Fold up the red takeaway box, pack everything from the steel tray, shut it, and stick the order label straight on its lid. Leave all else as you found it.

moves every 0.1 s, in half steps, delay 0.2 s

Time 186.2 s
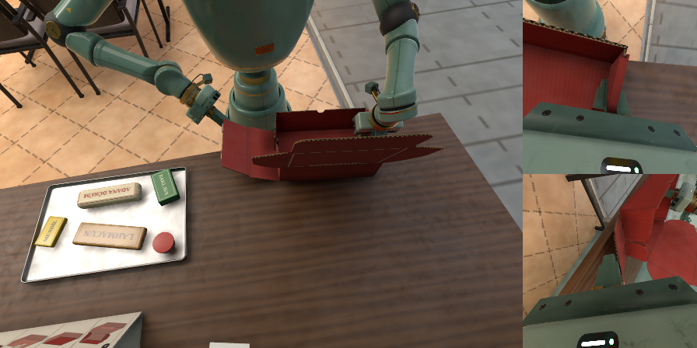C560 R471656380574557465562421502000e366600418 L568667377499594535600500503009e586611427

R518474499509490507500
R519476497509492507500
R519476497509490507500
R519476495507490507500
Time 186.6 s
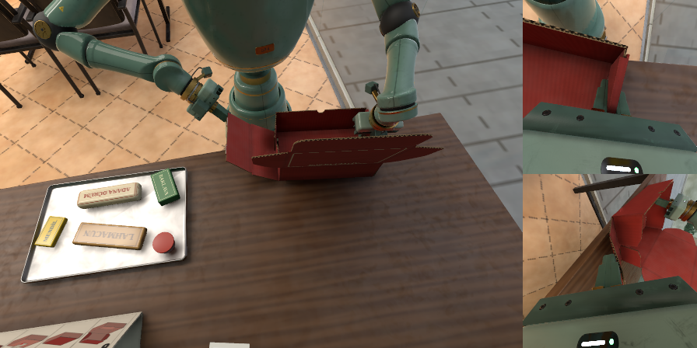C560 R474651380573563474565424501000e367597410 L568667377499594535600500503009e586610427

R519478495507490507500
R523478495509492507500
R525478498509490507500
R525480498509490507500
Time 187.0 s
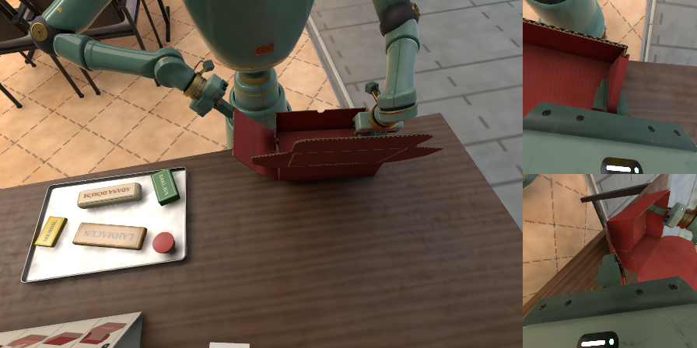C560 R478646379571568483569428501000e370596403 L568667377499594535600500503009e586610427

R525484498507492509500
R525486498506494511500
R525486498508494513500
R525486496508496515500
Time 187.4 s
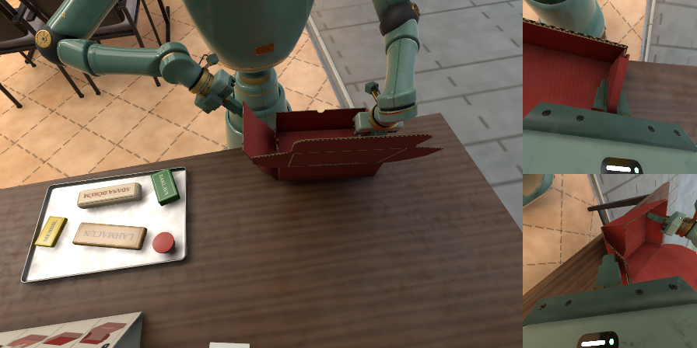C560 R483642379568573491573432502000e375598398 L568667377499594535600500503009e586610427

R525488494506496515500
R527488494506494515500
R527490494506494515500
R527492494506496515500
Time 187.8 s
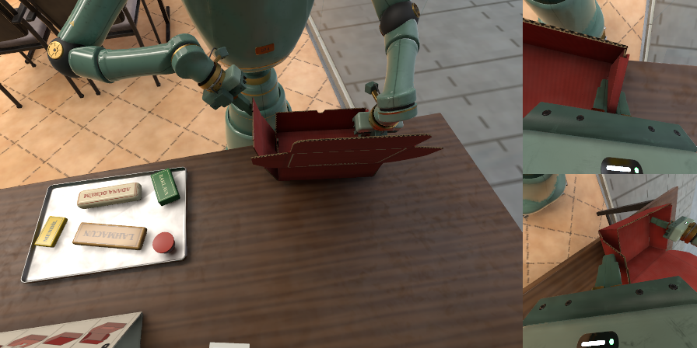C560 R488639378559581498581441502000e386601387 L568667377499594535600500503009e586610427

R527494496504498513500
R527494494502498512500
R527494494502500512500
R529494496502500514500
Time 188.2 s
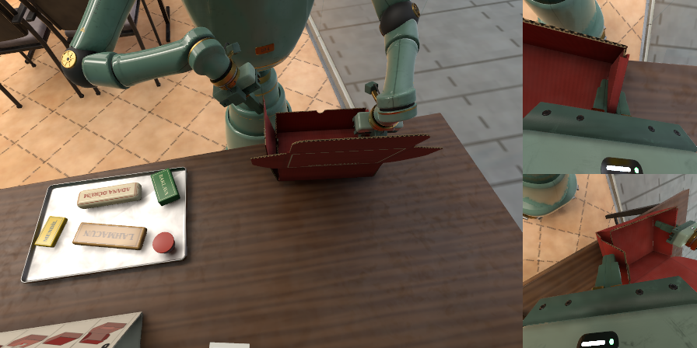C560 R494638378550587502586450502000e397601379 L568667377499594535600500503009e586610427

R529496496502498514500
R529496496502498512500
R527496496501500510500
R523498495501500510500
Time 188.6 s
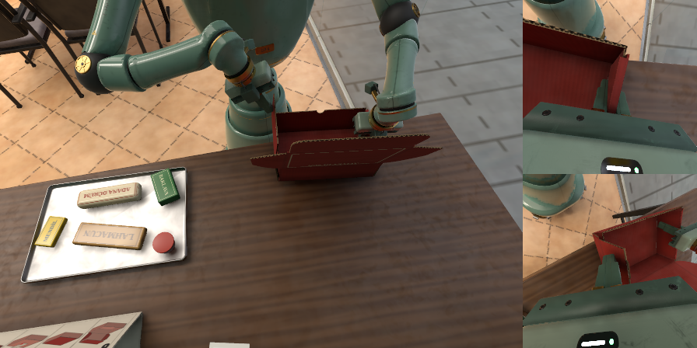C560 R499637377542591504591458503000e405599374 L568667377499594535600500502009e586610427

R517498494501500508500
R513500496501500506500
hold
hold
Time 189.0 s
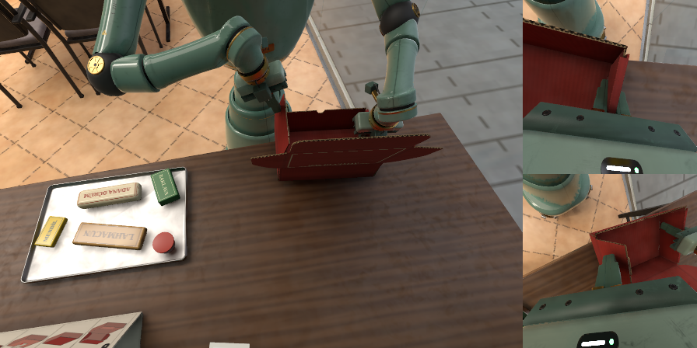C560 R504636376534594505594466502000e415597370 L568667377499594535600500503009e586610427

hold
R504500499500500502500
R509500497499500504500
R512502498499500506500
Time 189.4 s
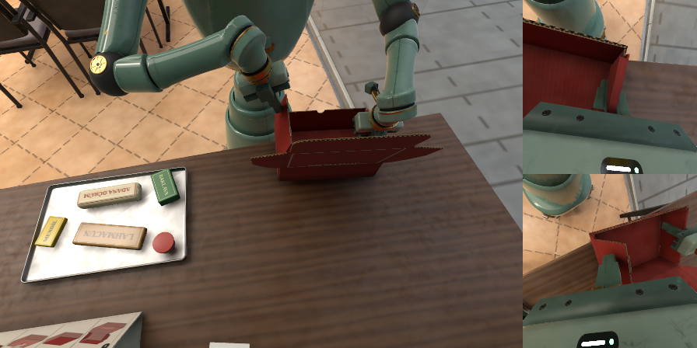C560 R504636376533594505594467502000e415597370 L568667377499594535600500502009e586610427

R514502498497500510500
R519504497496500512500
R521506495496500512500
R521506495496502514500
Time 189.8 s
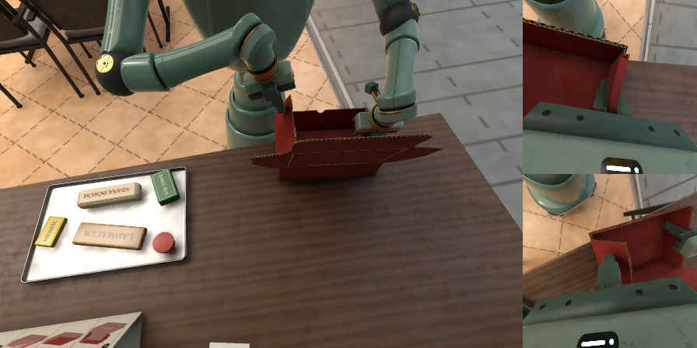C560 R507637376526596503596474503000e422595367 L568667377499594535600500503009e586610427

R519506497498502514500
R521508497498500512500
R521510497498500512500
R519512497500500512500
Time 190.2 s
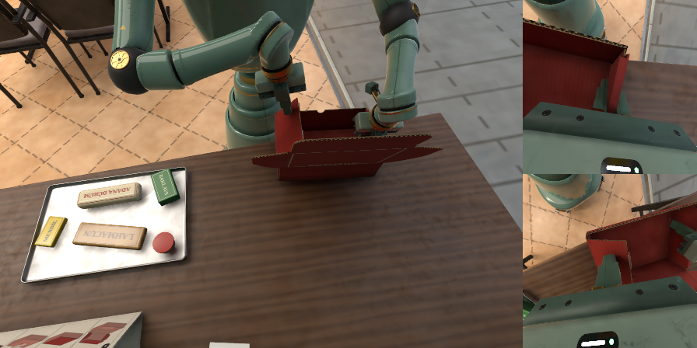C560 R511638376517599501599483503000e431592366 L568667377499594535600500502009e586610427

R519512497500500512500
R517516496498500512500
R516516498499500510500
R516520500501500508500
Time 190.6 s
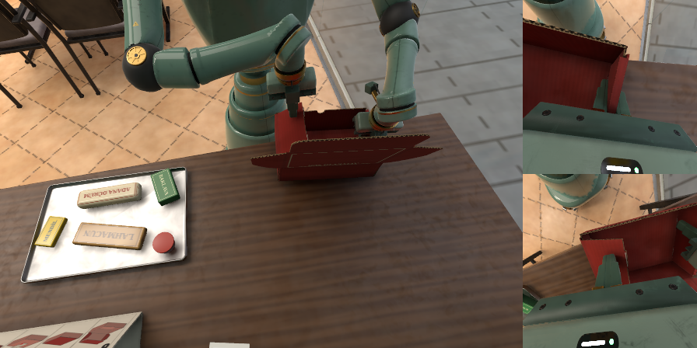C560 R515641375507600501600493503000e439590365 L568667377500594535600500502009e586610427

R514522500501500506500
R512520500501498506500
R508514499499498506520
R498506500499500504500
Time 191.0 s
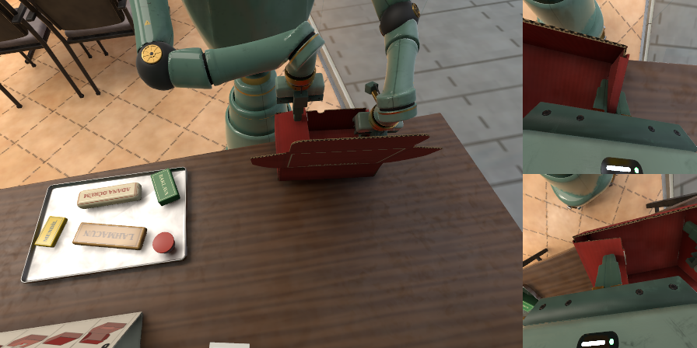C560 R517644375502600501600498503000e444591366 L568667377500594535600500502009e586610427

R486502502500500500530
R478502501500500500500
R478502501500500500518
R478502499
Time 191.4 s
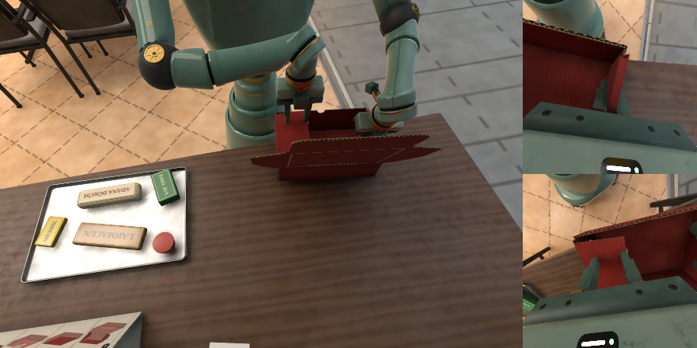C560 R515646376500600500600500503039e444591366 L568667377500594535600500502009e586610427

R476504498502500500517
R474506498
R474508500500500500509
R482508499
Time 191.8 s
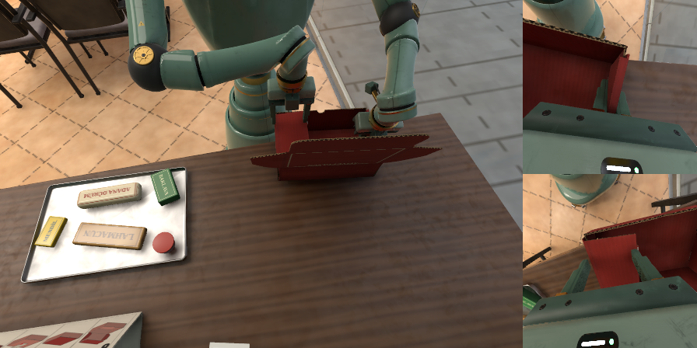C560 R510646375500600501600500503075e438591365 L568667377500594535600500502009e586610427

R490512499
R496516499
R498522500502500502496
R500524500
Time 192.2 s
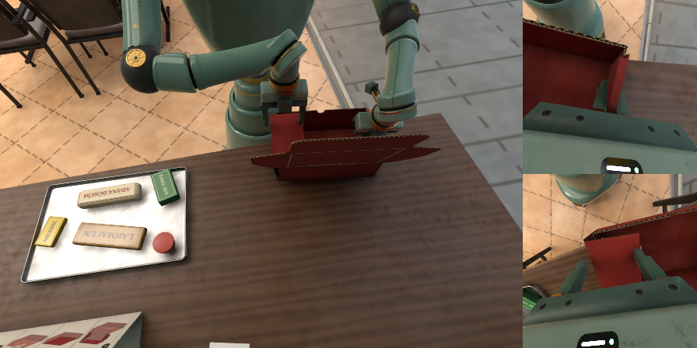C560 R507649375501600500600499503084e435592366 L568667377500594535600500502009e586610427

R500526502500500502488
R500528500502500502500
R502528500504500501492e502524510
R502524500504500501500
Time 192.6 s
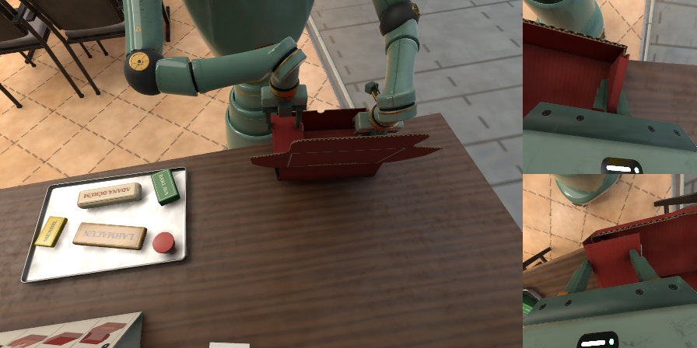C560 R507653375500600501600500503069e436595367 L568667377500594535600500502009e586610427

R502520500504500501496
R502514498
R502510498502500500500 L501510508
hold
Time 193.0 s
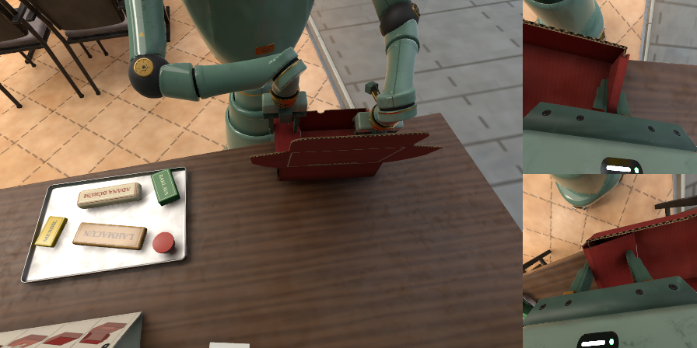C560 R508657376500600503600500503057e436598368 L568667377500594535600500502009e586611427

L501512508
hold
hold
R498504500502500502503
